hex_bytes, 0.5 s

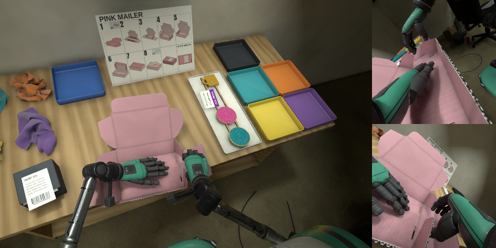R 108 804 314, -6 94 34, -16 -34 93, 41, tips 15 19 125, 21 75 126, 4 76 125, -12 76 122, -27 78 109. L -54 881 273, 18 98 1, -92 18 -35, 29, tips 55 -104 74, 27 -143 97, 4 -153 102, -18 -145 97, -40 -122 86. Base. Camera 1654, 11 84 53, 99 -13 0

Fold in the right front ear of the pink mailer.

95D7CE75673D85A7358FF8027F4803800800800800800800800800800800800800800800800800800800D99800800800800800800801804811800800800800800800800800800
